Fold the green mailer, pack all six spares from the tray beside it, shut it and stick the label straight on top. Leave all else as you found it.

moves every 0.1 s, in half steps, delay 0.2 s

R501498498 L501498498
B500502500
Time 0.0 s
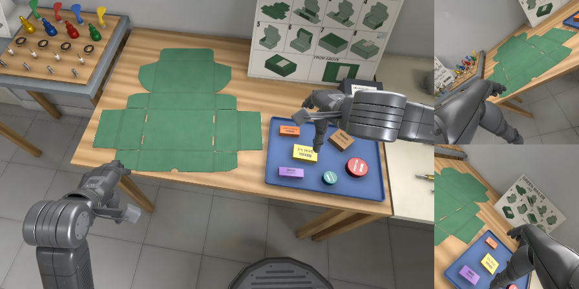C563 R553631330500600501500499600096t515488623i521606624m504606625r487607622l472604602e628610304 L440650295500600500501500400096t515512623i521394624m504394625r487393622l472396602e435656217

B501508499
B501516499
L498498499 B502524498
R497498498 B502532498
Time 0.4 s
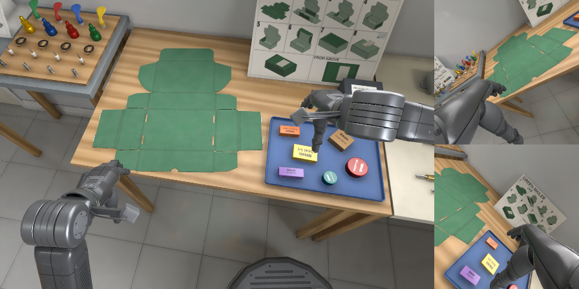C563 R551631330500600501500499600096t515488623i521606624m504606625r487607622l472604602e625610304 L438650295500600500500500400096t515512623i521394624m504394625r487393622l472396602e432656217

B503539497
B503545496
B504550495
B504556495
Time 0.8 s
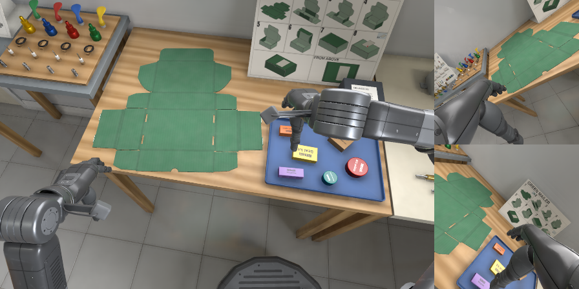C563 R536631331500600501501499600096t515488623i521606624m504606625r487607622l472604602e610610304 L423650297500600500500500400096t515512623i521394624m504394625r487393622l472396602e417656219

B505559495
B505562495
B505565495
B505566495
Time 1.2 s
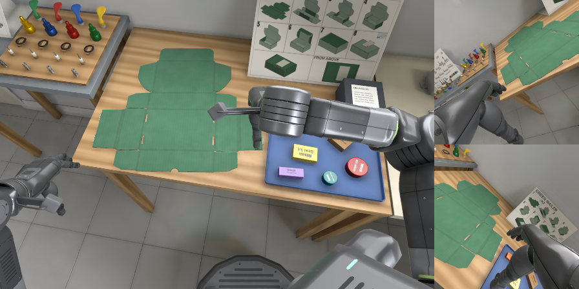C563 R514631333500600501502499600096t515488623i521606624m504606625r487607622l472604602e588610305 L401650301500600500498500400096t515512623i521394624m504394625r487393622l472396602e394656223

B505565495
B505564495
B504562495
B504557495
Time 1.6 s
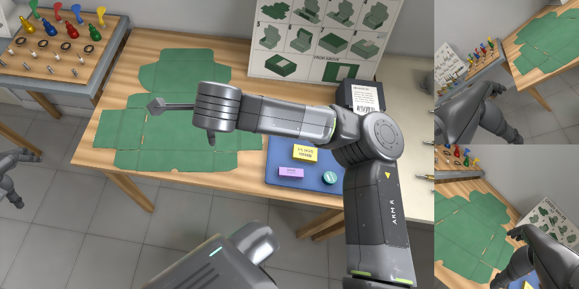C563 R489631336500600501504499600096t515488623i521606624m504606625r487607622l472604602e563610307 L375650305500600500497500400096t515512623i521394624m504394625r487393622l472396602e367656228

B504552495
B504548496
B503543496
B503536497
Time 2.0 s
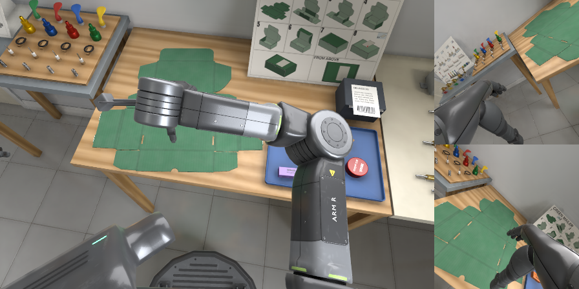C563 R469631338500600501505499600096t515488623i521606624m504606625r487607622l472604602e542610308 L354650309500600500495500400096t515512623i521394624m504394625r487393622l472396602e345656232

B502528498
B502520499
B501512499
hold
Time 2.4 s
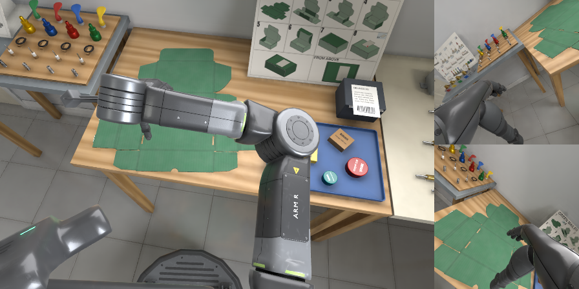C563 R457631339500600501506499600096t515488623i521606624m504606625r487607622l472604602e530610309 L342650312500600500495500400096t515512623i521394624m504394625r487393622l472396602e333656234

hold
hold
hold
hold
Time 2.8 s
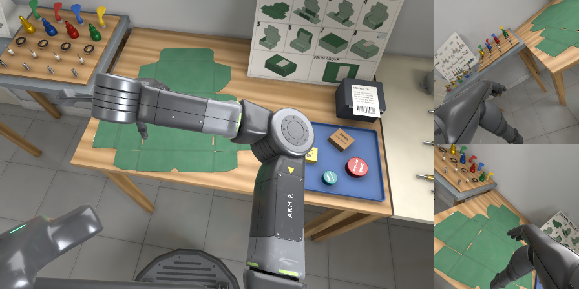C563 R457631340500600501506500600096t515488623i521606624m504606625r487607622l472604602e529610309 L342649312500600500494500400096t515512623i521394624m504394625r487393622l472396602e331656234

R499494497 L499496497
R502482497e507462490 L502482497e502490501
R503464495502500501500e513426480 L503464495502500501500e502474501
R503446495e513402473 L503446495e502458501
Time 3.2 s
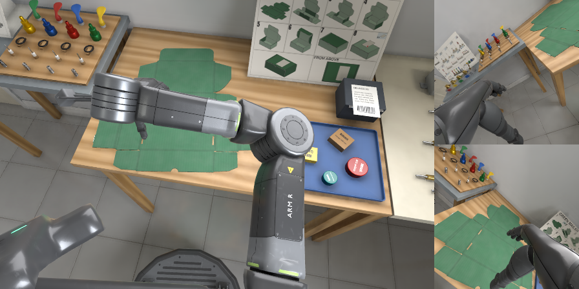C563 R456630340500600500506500600096t515488623i521606624m504606625r487607622l472604602e529608309 L341649312500600500494500400096t515512623i521394624m504394625r487393622l472396602e331656235

R502440494e508404472 L503440495e500448500
R502440497e503412473 L501440498e498442499
R503444499500500500500e504420476 L502444501e498444496
R504454500e501432479 L502452501e500450496
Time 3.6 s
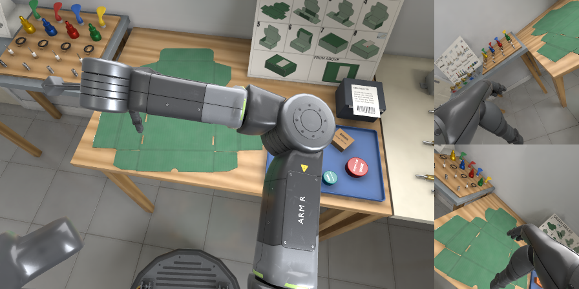C563 R456620339500600501506499600096t515488623i521606624m504606625r487607622l472604602e531594305 L341639311500600501494501400096t515512623i521394624m504394625r487393622l472396602e331649235

R503454502e500434481 L502452501e500452496
R502460501e499436483 L502456501e503454495
R502470501e498442484 L503468499e505462492
L503484499500500500500
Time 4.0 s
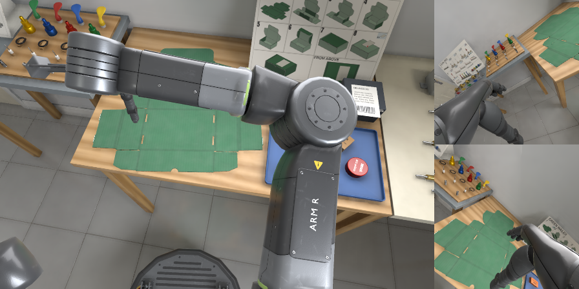C563 R456610339500600501506499600096t515488623i521606624m504606625r487607622l472604602e532576299 L341629312500600500495500400096t515512623i521394624m504394625r487393622l472396602e331635234

hold
R502502501497500501500
R502496501
R501496498500500500500
